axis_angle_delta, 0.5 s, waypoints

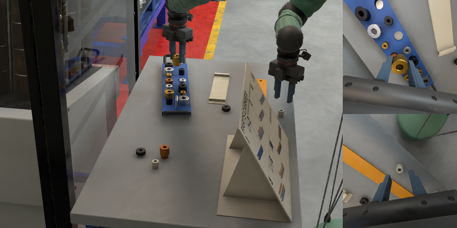R 389 29 76, -1 0 -100, -80 61 0, 40. L 771 -137 130, 0 0 -100, -79 61 0, 34. Base. Camera 564 1798 939, 10 -87 -47, -99 -12 1

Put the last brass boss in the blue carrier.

right position: 0.0 0.0 0.0
left position: -1.4 -4.4 -6.2; rotation: -0.81 -0.58 -0.07 0.2; gripper: 2.2
